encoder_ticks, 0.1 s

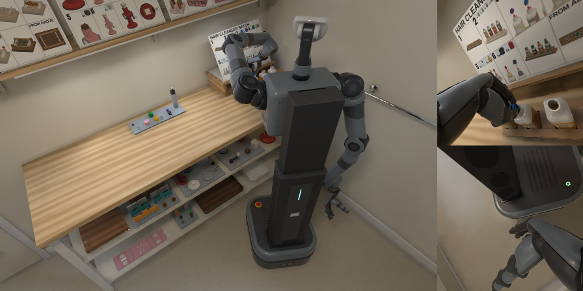R joints -22 20 -51 46 29 -41 -19, -119 -299 467, -80 -39 -46, 23 52 -82, 96, tips 17 -13 122, 29 106 123, 6 107 125, -18 107 121. L joints 104 30 -106 65 -99 83 -71, 653 67 1028, 2 4 -100, -59 -81 -4, 6, tips 16 -33 123, 24 -56 124, 6 -56 125, -14 -43 56. Torso joints 706. Base. Camera -859 382 1896, 71 -2 -70, -10 -99 -8
1798,2278,1471,2569,2379,1583,1831,96,17,-13,122,29,106,123,6,107,125,-18,107,121,3234,2392,845,2782,920,2991,1238,6,16,-33,123,24,-56,124,6,-56,125,-14,-43,56,706,0,0,2048

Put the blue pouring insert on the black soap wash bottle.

1798,2278,1471,2569,2379,1583,1831,96,17,-13,122,29,106,124,6,107,125,-18,107,121,3228,2384,843,2776,917,2990,1240,0,17,-41,121,24,-52,123,6,-51,123,-13,-43,56,706,0,0,2048
